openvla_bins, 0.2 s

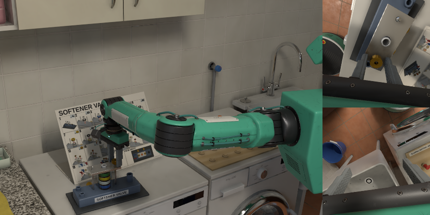R 806 -20 1882, -2 93 36, -97 8 -25, 110. L -168 193 1482, -1 93 38, -68 -28 67, 36. Base. Camera 869, 2 -93 -37

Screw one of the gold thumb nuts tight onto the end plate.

128 128 128 128 128 128 255 128 128 128 128 49 97 84 128 128 128
